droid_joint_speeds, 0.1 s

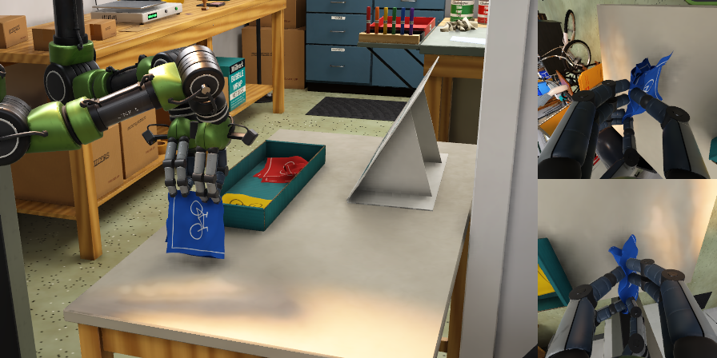R joints -28 11 99 26 -94 123, 472 11 133, 0 -17 -99, 0 -99 17, 0, tips 0 -10 145, 12 7 145, -12 7 145. L joints -21 -11 120 -2 -101 -63, 404 15 132, 18 -65 -74, 0 75 -66, 0, tips 0 12 144, 12 -5 145, -12 -3 146. Torso joints 704. Base. Camera 1007 -1170 621, -32 89 -34, 94 33 -1

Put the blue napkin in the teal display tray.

[0.05, -0.03, 0.04, 0.03, -0.01, -0.03, 1.00, 0.000, 0.000, 0.000, 0.000, 0.000, 0.000, 0.000, 0.000, 0.000, -0.07, 0.02, -0.01, -0.03, -0.02, 0.06, 1.00, 0.000, 0.000, 0.000, 0.000, 0.000, 0.000, 0.000, 0.000, 0.000, 0.000, 0.000, 0.237, 0.00]
